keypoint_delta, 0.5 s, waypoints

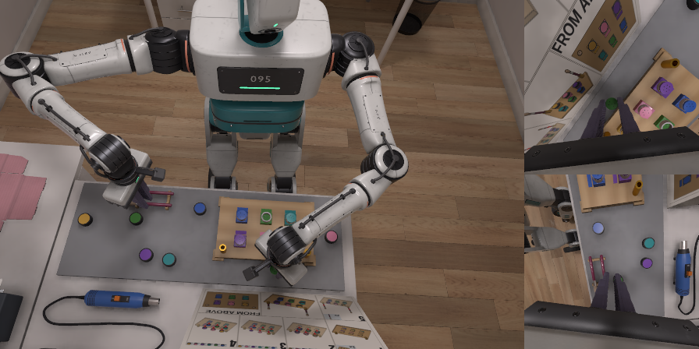R -273 857 329, 0 100 0, -32 0 -95, 13. L 79 930 166, 0 100 0, -67 0 74, 28. Base. Camera 989, 4 90 43, 100 -5 0

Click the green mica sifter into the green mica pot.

R500500500500500500500500500 L482474619507500494493500510 B500500500
